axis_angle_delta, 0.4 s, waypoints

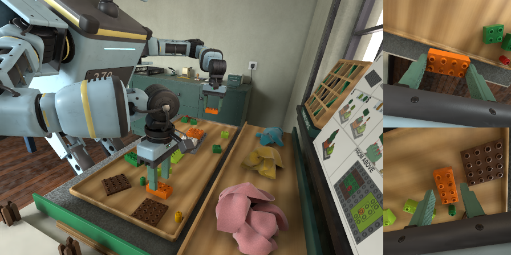R 514 -289 50, 0 0 -100, -8 -100 0, 43. L 487 284 87, 0 -1 -100, -100 -6 0, 63. Base. Camera 721 -639 373, -32 86 -39, 93 37 7

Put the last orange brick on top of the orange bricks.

right position: -0.3 0.1 -2.2; rotation: 0.99 -0.15 0.00 0.5
left position: 0.0 0.0 0.0; rotation: 0.23 0.23 0.94 0.1; gripper: 5.3
base: 0.0 0.0 0.0
